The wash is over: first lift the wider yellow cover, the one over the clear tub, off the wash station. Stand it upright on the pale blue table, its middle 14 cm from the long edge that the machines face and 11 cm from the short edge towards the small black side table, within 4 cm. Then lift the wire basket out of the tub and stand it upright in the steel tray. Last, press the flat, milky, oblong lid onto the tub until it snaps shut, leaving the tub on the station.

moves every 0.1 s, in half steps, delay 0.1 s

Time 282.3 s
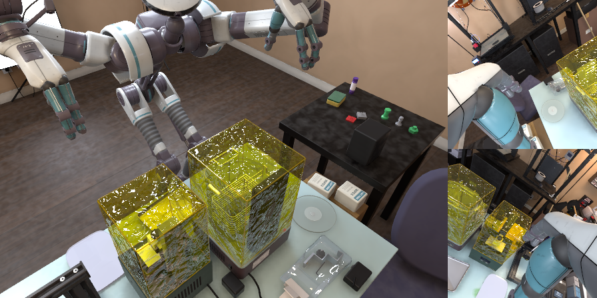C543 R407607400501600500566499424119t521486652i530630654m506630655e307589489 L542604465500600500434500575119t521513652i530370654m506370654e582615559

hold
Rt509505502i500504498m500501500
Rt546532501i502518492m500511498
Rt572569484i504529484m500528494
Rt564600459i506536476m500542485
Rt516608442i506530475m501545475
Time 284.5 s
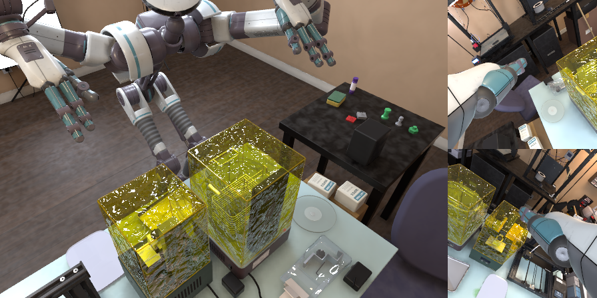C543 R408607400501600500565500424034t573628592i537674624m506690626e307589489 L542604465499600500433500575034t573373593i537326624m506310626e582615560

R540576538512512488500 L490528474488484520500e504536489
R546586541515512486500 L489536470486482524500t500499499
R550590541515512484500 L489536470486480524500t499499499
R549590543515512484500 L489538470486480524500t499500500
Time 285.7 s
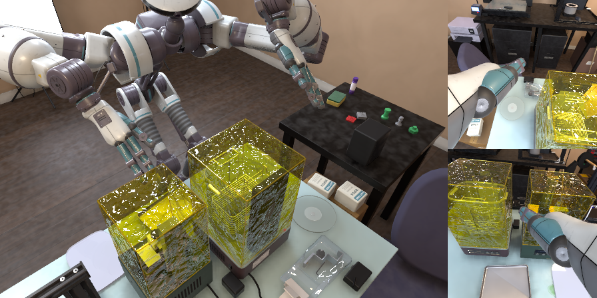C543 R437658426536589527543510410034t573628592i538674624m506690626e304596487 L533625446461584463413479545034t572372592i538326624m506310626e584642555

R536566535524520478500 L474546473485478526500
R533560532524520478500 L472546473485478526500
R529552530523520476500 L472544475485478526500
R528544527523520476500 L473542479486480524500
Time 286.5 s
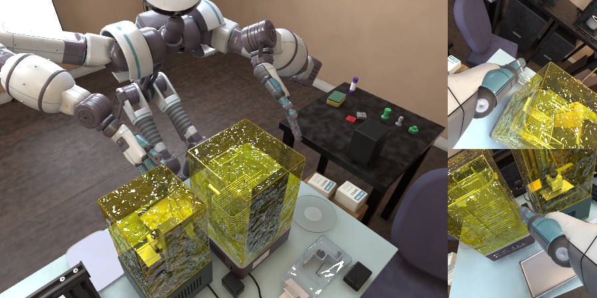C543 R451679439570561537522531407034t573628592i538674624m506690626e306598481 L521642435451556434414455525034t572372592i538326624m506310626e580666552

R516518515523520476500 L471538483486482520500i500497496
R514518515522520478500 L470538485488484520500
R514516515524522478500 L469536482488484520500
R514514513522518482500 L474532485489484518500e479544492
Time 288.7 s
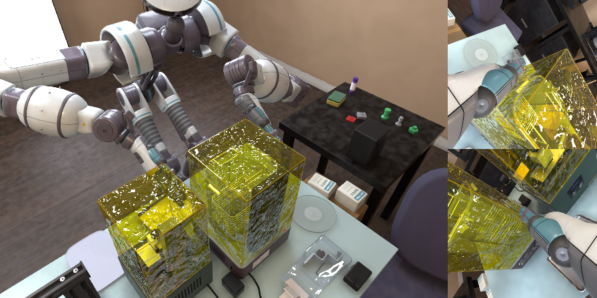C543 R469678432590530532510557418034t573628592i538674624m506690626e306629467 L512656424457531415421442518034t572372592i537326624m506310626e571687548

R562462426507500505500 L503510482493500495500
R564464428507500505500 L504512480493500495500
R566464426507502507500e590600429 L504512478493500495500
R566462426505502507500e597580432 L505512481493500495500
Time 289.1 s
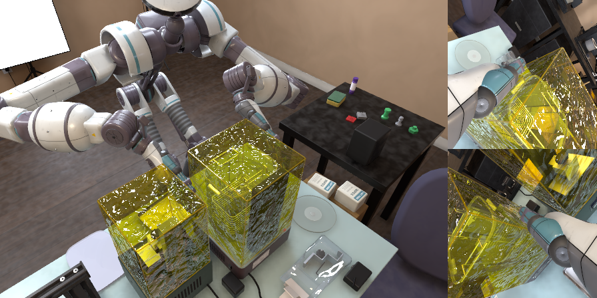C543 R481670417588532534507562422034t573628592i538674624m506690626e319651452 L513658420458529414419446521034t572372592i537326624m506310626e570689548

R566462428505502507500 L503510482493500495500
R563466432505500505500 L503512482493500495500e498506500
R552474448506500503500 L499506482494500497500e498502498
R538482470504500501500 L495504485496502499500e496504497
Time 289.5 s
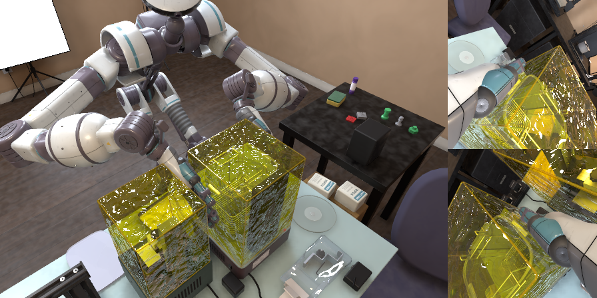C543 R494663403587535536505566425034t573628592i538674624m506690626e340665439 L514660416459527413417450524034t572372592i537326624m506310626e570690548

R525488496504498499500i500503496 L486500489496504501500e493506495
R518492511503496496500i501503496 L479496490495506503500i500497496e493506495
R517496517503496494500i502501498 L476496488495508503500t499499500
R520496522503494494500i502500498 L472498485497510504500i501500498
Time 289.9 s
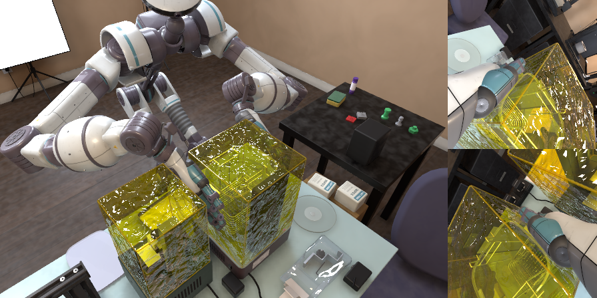C543 R498661401587533537505568427036t572628591i536678619m506691624e349668435 L513660414458525413417450526036t572372591i537322619m506309624e569691548

R520498524501492494500i502499499m500497503 L472498485497510504500t500500501i501501500
Rt500499502i502496503 Li502504503
Ri503496503m500495506 Lt501501502i502504503m501504505
Ri503495503 Lt499501502i502505503
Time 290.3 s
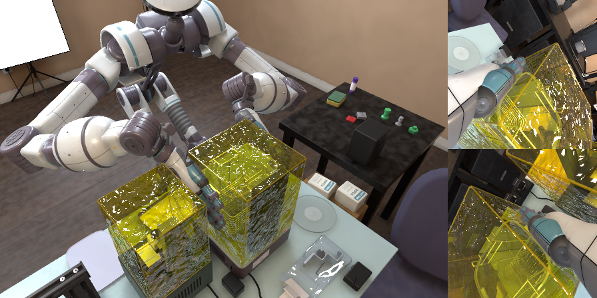C543 R499660401588531537506569428037t572629590i536680616m506693621e348668435 L512659414458523412418449526037t573371590i537320617m506307621e568691548

R521498520i503496502 L476502486m500505506
R519484518t500498503i504497500m500494508 L478488486t496500503i502503501m500506506
R520466516t501498503i502496502m500493509 L482468487t498501503i502502499m500506507
R520444516i502498502m501491510 L482444487i501502501m500508509e500462476
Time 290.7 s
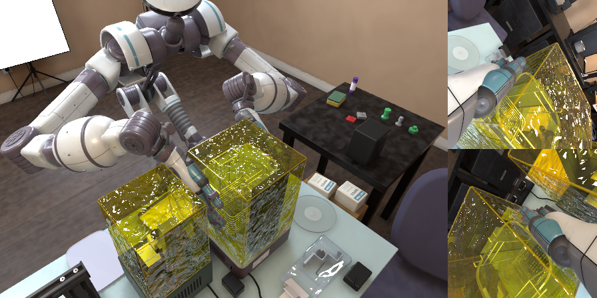C543 R499658400588531537506569428037t571629591i539679614m506694621e349668435 L512658413457523412418449527037t573372591i538321615m506307621e568692547

R519428518t502497503i501498503m501490511 L482428489t499502503m501507508e501448470
R517406519i501498503 L479408490t499502503i500503504m500508509e498436463
R517392519t503497503i500498504m502490511 L477392490m500508510e497428459
R517382519i499498504m502489511 L477382490t498501503i499503505e494422456
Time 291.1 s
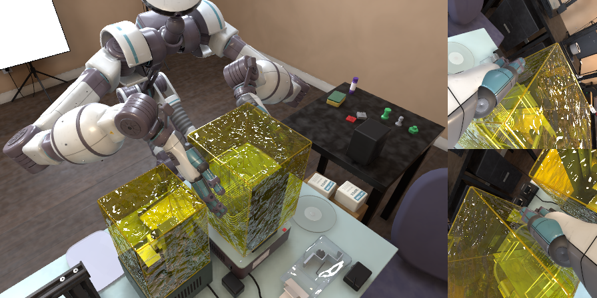C543 R499643400588531537506569428037t571629591i540678616m505692622e354665432 L513642413457522412418449527037t572372591i539322615m507307621e569683543

R517382519i499497504m502489512 L477382490t500502503i499503505m499509510e491422458
R517380517t503497503i499497504m502489512 L479380490m499511512e489420459
R519380518i499497505 L477380490t498501503i499503505m499512513e487418461
R519380518t504497503i498497505m503489512 L477382490t500501503i499504505e484418465
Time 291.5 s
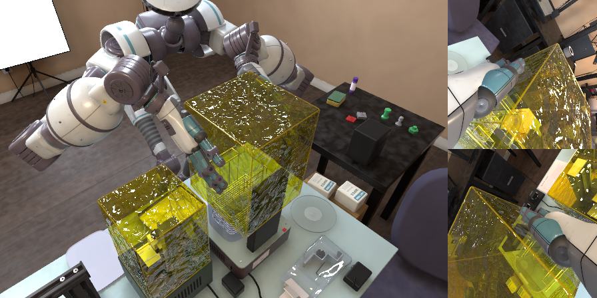C543 R499619400588531537506569428036t571629592i539678617m505692623e363657428 L513619413458523412418449526037t571372592i539322616m506308622e569667536

R519380520i498498503m503488513 L477382490i498504506e483418469
R518380522t504497502i498496505 L477382492m500512513
R523386531t505496502i498495505m503487514 L480386500t501502502i500504506m501513514
R534408559498492498500t505497502i498495506 L491408527498512500500t502502502i500505506
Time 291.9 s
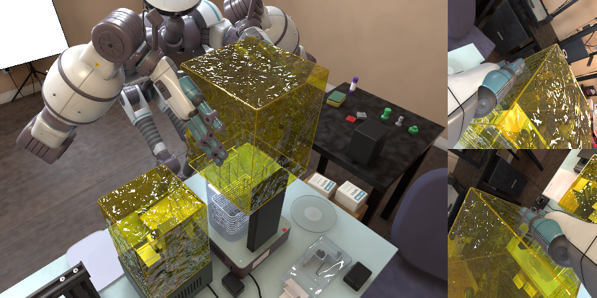C543 R499595401588531537505569428037t571628592i539679617m506692623e375646424 L513595413458523412418449526036t570371592i537321618m505308623e567649531

R547436592t505497502i498495506m502486515 L506438560498514500500i500505507m502513514e524474527
R558466618498494498500 L517470586t502502502i500506507m501514514e542502548
R562486629i498495505m502486514 L521488597498516502500i500505506m501514514
R560498629501492496500t504497501i498495505e537490496 L519500597t502502501i499509510
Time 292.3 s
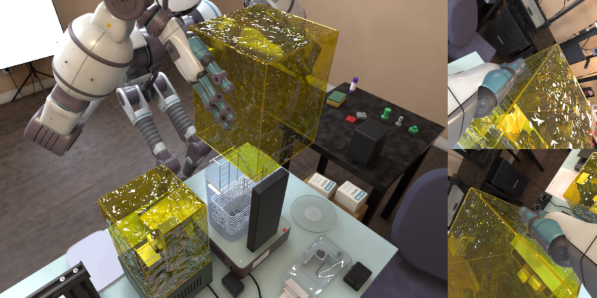C543 R505584416588532534503568427037t573628592i538678619m506691625e384638423 L519584429458524412418450526036t571372593i538322619m506310625e571641536

R559502626501492496500e547492496 L518502595498518502500t502501501i499510510m501513514
R556502628501492496500t503498501e551488497 L518502595t503501500i499505505
R560506631501492496500i498495505m503486514 L519506599498518502500t502501500i499504504m501513513
R560518629t505498501 L517516597498520502500i499503502m501512511
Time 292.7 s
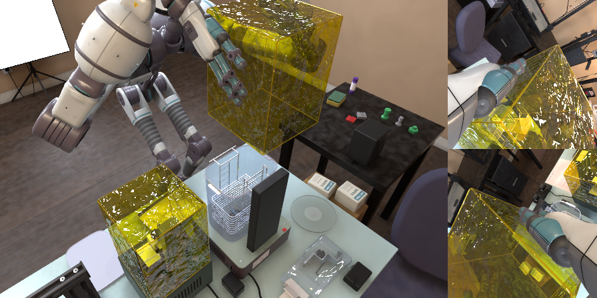C543 R513584438589533531501568427037t574627592i538678619m506690625e391634422 L527584450457524413418450527035t573373593i537324621m506311627e581645549

R555532624501490496500t502499501i498495506 L516532592i500504502m501513512
R549556610i498494507 L510556579500518502500t501500500i499508507m501513512e529570574
R543576599501490496500t500499501m505486514 L504574568500518502500t501500500i499504502e525582578
R534594581t501499501i500495506 L495594550i499504503
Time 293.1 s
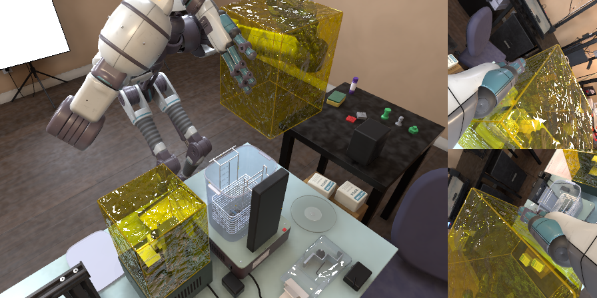C543 R520592458590533530499568427036t575627592i536677619m505690626e400633422 L534592471454524414418450530036t573372592i538323619m506310625e589654566

R525604563t500499501e497560495 L488606532i499506505m501514514
R517614544t498500501e482566499 L479614513i499507506
R510616532e470574499 L473618501i499506506m501515515
R510618526503490494500t498500501i499495505m504485514e467580502 L470620497t499500501
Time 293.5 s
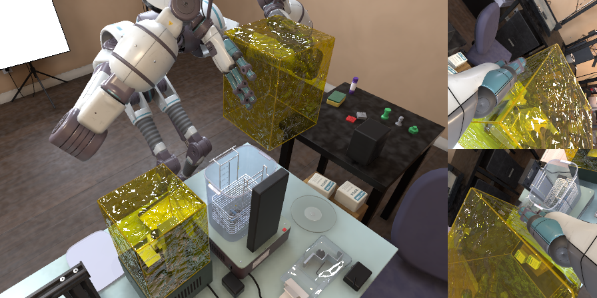C543 R522613467590533529499568427036t574628592i537677619m506690625e399642422 L536613479453524415419450531035t574372591i537323618m506309624e591672582

R510618526e464580506 L472620495i500505506m501515516
R510618526e466576510 L472620495
R508618526501488496500t499500501i499495506e463574512 L472622495t500501501i500506507m502516516
R508618526e463574514 L470622495i500506508m502515516
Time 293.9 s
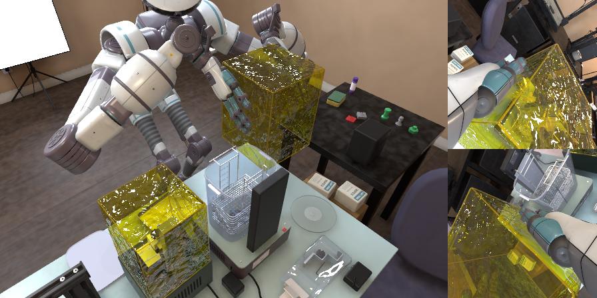C543 R521637469590532529499568427036t572628592i537678619m506690625e390656423 L535636481453524415419450531035t573372591i537323618m506309625e588690595

R508616524e461572515 L470622495t499501502i500507508m502515515
R510616526t500499501i500494506m504485515e462570518 L470620495i499506507m501515515
R510616526t501499501i500495506e464568520 L470618497i499506507m500516515
R510604526i500494506e468562521 L470606495i499505506
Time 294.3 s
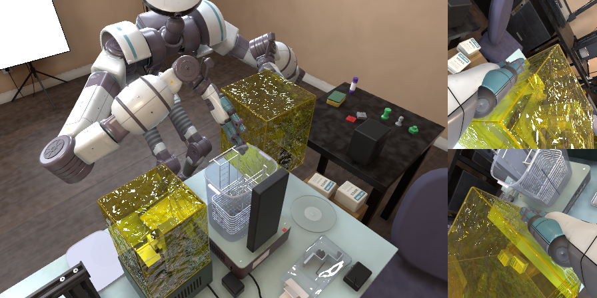C543 R519661470590533529499568427035t571628592i537678619m506690625e381669425 L534661482453525415419451531035t572372592i538323619m507310626e582706610

R510590526i500494506m504484515e474552520 L470592495i499506507m500515514
R512564522 L473568491i499505507
R513544521 L475548491t501500500m500515515
R515528519 L475534490
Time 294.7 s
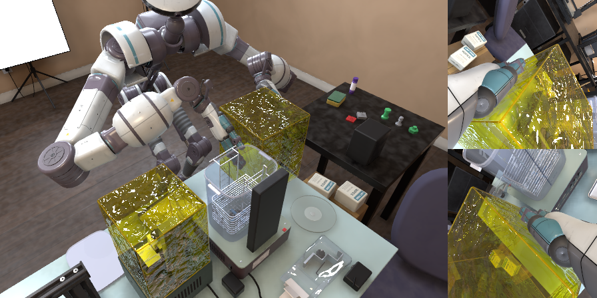C543 R518677471590533529499568427035t572628592i537677619m506690625e375678429 L533677483453525415419451531035t572372592i538322620m506310625e574716622

R515524521t501499501 L475526490i499505506
Ri500494507 L478516488i500505505m501516515
Rm503484516 Lt500501501i500506506
Lt500501501i500505505
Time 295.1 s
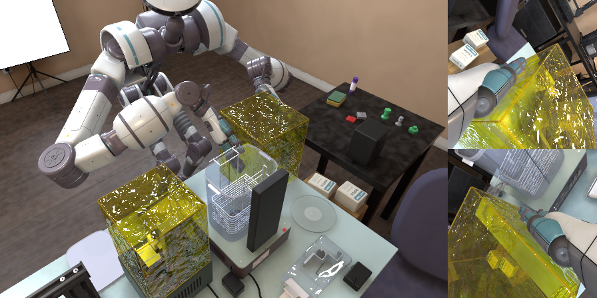C543 R518681471589534529499567426035t573628592i538677619m507689626e374681430 L533681483453525415418451531035t574372591i538323620m506311626e572718625

R517502519 Lt498500501
Li499503503m500513513
R515502519t499500502 L477500490m500513512
R506502509501492494500 L489500496497510506500i499503502
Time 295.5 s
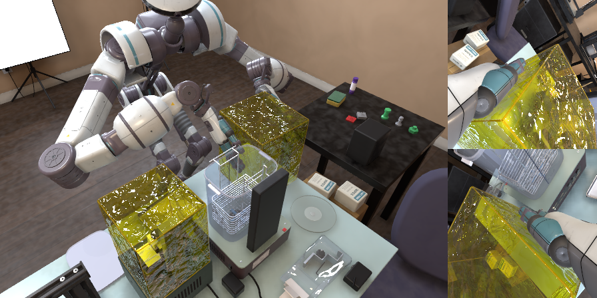C543 R518681471589534529498568426035t573628592i538677620m507689626e374681430 L533681483454525415418451530034t572372592i538324621m507312627e572718625

R496502499499494496500m502485514 L502502502500506502500i499503502m500513512
R484498489498496498500i500496504m502487512 L516500511500504500500i499502500m500511510
R471488481498496498500t499501499m502488510e448472505 L527494519500502500500m500509508e513472541
R454466472494496499500i500503497m502493506e430452506 L541484532500502502500t500500499i500497496e518458560
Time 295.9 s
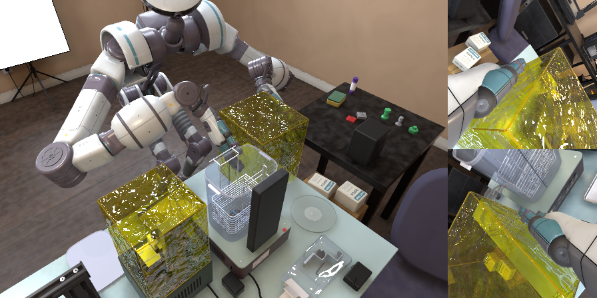C543 R516681469589536528497566425028t573627593i537672625m508679636e372680430 L535682485454526415418452529028t572372592i537328625m506320635e573717627

R441444465491494503500i500505495m500504497 L553476542i501495495m500496496e519448575
R438428459484490507500t500500499i500505495m498512490 L558470549m500489490e516438582
R441422455479486513500m498512489 L556466549m500488489
R444418451475482514500t500499500m498509491 L556462549
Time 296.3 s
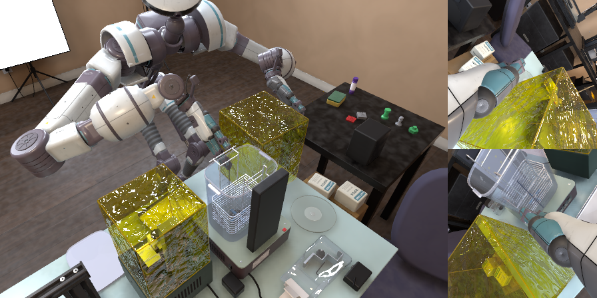C543 R504670461586541529498560420032t572628592i538677620m508683633e358668431 L546676494454526415418451530032t572372591i538323620m506316631e576708641

R444418451473482515500t501500500m499504495 L554464548m500497496
R444418451471482517500t500501500 L554462550
R445418454471482517500 L556464551e498422579
R445418454471484515500m500501499 L556464549e496418581
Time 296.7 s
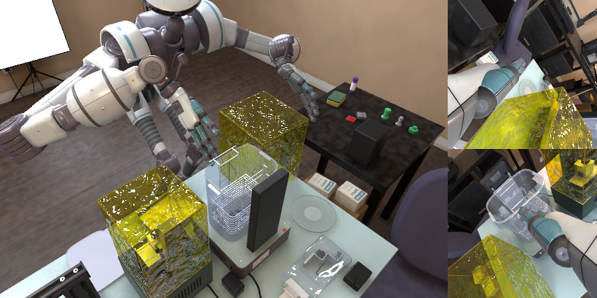C543 R492653451577556529503543410035t573628592i538677620m506689627e348656434 L557669504453526415418451530035t572372591i538323620m506311626e578694657

R449424456473484514500 L553466546e491420574
R458438464479488513500 L540472538e489436559
R470456474484490509500 L530480526e491452541
R484478485 L516492513
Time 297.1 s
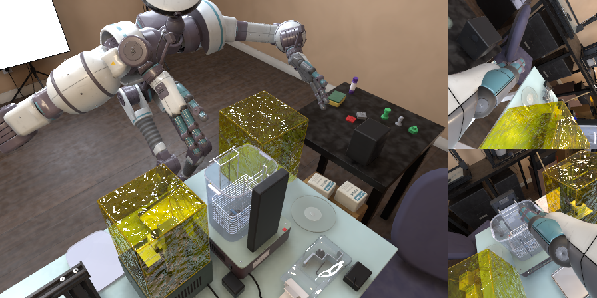C543 R482639443569568526509528404035t573628592i538677620m506690626e341648436 L566662512453526415418451530035t572372591i538323620m506311625e576679672

hold
L500500500
hold
hold
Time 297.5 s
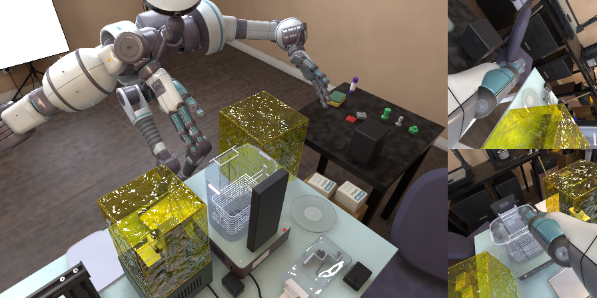C543 R481638442567569526510525404035t573628592i538677620m506690626e340647437 L568661513453526415418451530035t572372591i538323620m506311625e575675675

Rt511493504i499494507m500497503
Rt526464523i496486515m500483515
Rt520428545i494467526m500464523
Rt482398556i494465524m499455523
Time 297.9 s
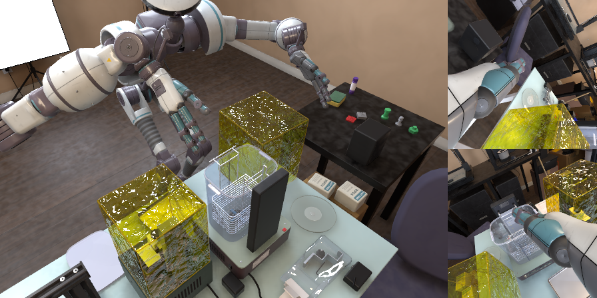C543 R481638442568569526510525404044t591610604i535669630m506680635e340647437 L568661513453526415418451530035t572372591i538323620m506311625e575675675

Rt431396542i496468518m499464514
Rt430425519i498484507m500478506
Rt458460501m500487502
Rt488482496
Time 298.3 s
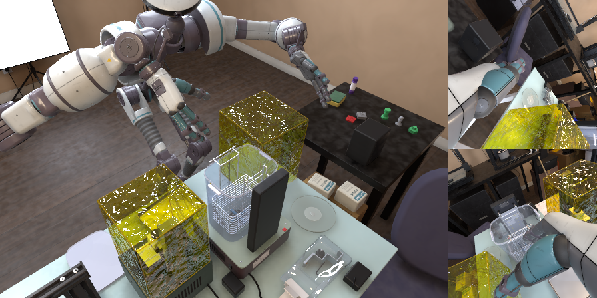C543 R481638442568569526510525404114t533497655i530628654m506636654e340647437 L568661513453526415418451530035t572372591i538323620m506311625e575675675

R502500498498500502500t492498499i500499500m500494500
R508498489493496505500t493505500i500496500m500493500
R516498480486492508500t494510501i500493500m500491500
R523498472480488511500t498511500i500494499m500490500
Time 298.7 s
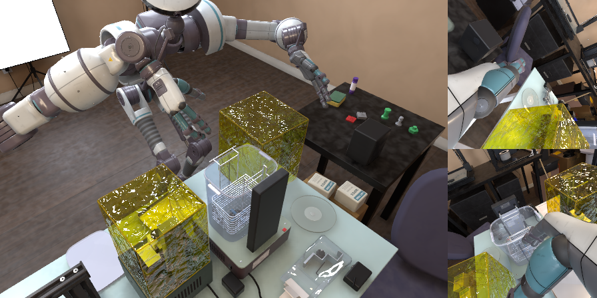C543 R482638441566571524512522403111t522493653i529621656m506627654e342647436 L568661513453526415418451530035t572372591i538323620m506311625e575676675

R528498468478486512500t499511500m500489500
R531498465475486514500t500510500i500495499m500489500
R529498464473486514500t500509500i500493500m500489500
R528496466473486514500t500510500i500490500m500489500
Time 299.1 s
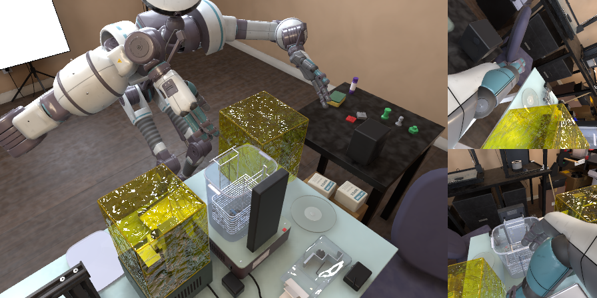C543 R487638434556581518520508402088t521506654i529614655m506613654e350648432 L568661513453526415418451530035t572372591i538323620m506311625e575676675

R528496468475486514500t500510500i500489500m500489500e537494484
R530498467475486514500t500509500i500490500m500489500e535492486
R528498466474486512500t500508500i500490500m500489500
R528498466474484512500t500508500i500490500m500489500
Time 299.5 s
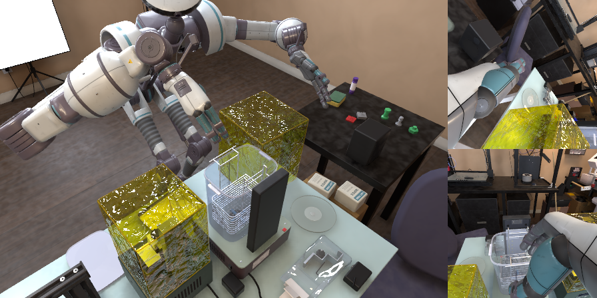C543 R492637426546588508530493405063t521517654i529601655m506600654e358647429 L568661513453526415418451530035t572372591i538323620m506311625e575676675

R528498466474486512500t500508500i500489500m500488500
R528498466475486514500t500509500i500489500m500488500
R528500468475486514500t500510500i500489500m500489500
R528500468473486514500t500510500i500489500m500489500
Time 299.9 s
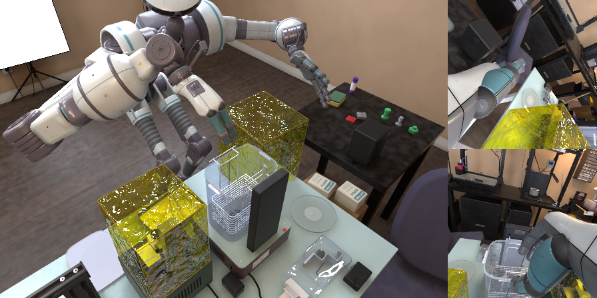C543 R498637419537593497542480411040t521527654i529588655m506585655e365647427 L568661513453526415418451530035t572372591i538323620m506311625e575676675

R528498468474486512500t500511500i500493500m500495500
R528500466476486512500t500505500i500493500m500496500
R530502467476486512500t500505500e517492495
R533510461478486510500t500502499i500496499m500498500e521498496
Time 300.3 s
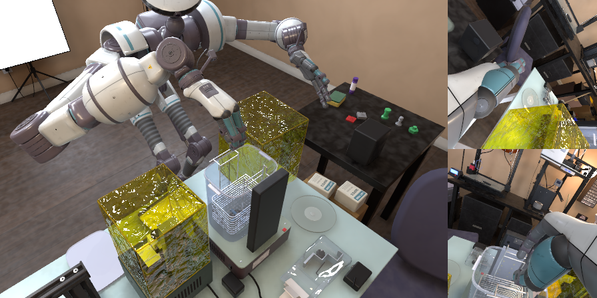C543 R503637412529594483553469421021t521537654i529578655m506577655e370647425 L568661513453526415418451530035t572372591i538323620m506311625e575676675

R536518460480488509500t500503500i501499500m500499500e521506496
R536526460487492506500
R531528463489494504500t500501500i500501500
R526528468
